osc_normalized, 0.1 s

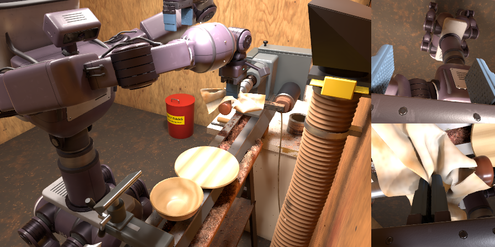R 601 220 223, 1 -3 -100, 0 -100 3, 2. L 402 222 428, 0 0 -100, 0 -100 0, 94. Camera 878 -587 605, -43 75 -51, 87 48 -2

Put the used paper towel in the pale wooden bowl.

[0.000, -0.001, 0.000, 0.000, 0.000, 0.000, 1.00, 0.000, -0.001, 0.000, 0.000, 0.000, 0.000, -1.00]
